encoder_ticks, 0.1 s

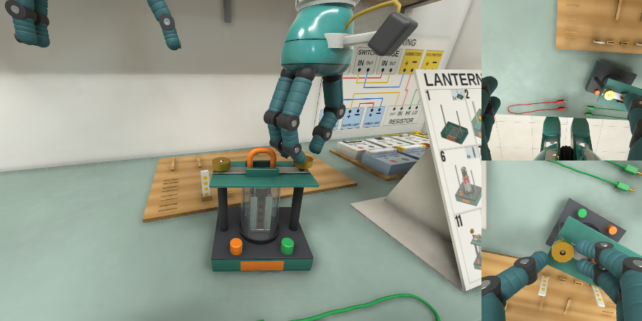R joints 111 65 -100 114 105 -70 -40, 406 -174 991, 1 0 -100, -27 96 0, 28, tips 0 -23 145, 12 22 147, -12 22 146. L joints 107 38 -69 73 -78 102 -30, 504 55 1123, 0 0 -100, 0 -100 0, 126, tips 0 75 145, 12 -74 147, -12 -74 147. Torso joints 486. Base. Head -16 24. Camera 197 -25 1078, 88 -25 -41, -27 -96 0
3310,2789,905,3351,3244,1247,1597,28,0,-23,145,12,22,147,-12,22,146,3266,2482,1265,2879,1158,3206,1703,126,0,75,145,12,-74,147,-12,-74,147,486,0,0,2048,1867,2321

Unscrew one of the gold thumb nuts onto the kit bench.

3327,2782,873,3345,3260,1265,1933,29,0,-23,145,12,22,146,-12,22,146,3261,2479,1263,2876,1157,3204,1701,126,0,75,145,12,-74,147,-12,-74,147,487,0,0,2048,1868,2321
